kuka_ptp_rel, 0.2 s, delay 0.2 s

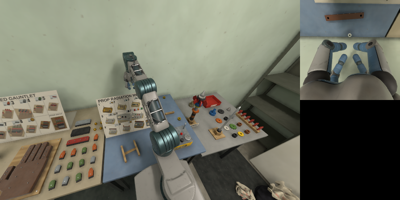R joints -6 -5 45 39 5 85 -41, 758 114 226, 19 3 -98, 68 72 15, 33, tips 0 -26 158, 26 0 157, 0 26 158, -26 0 157. Torso joints 591. Base. Camera 21 143 724, 71 -19 -68, -25 -97 0

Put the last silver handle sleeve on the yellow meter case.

PTP_REL {A1 0.60, A2 -0.22, A3 -0.01, A4 7.30, A5 -2.32, A6 -8.01, A7 1.97}
GRIP(33.6)
SET_torso({t1 -1.5})
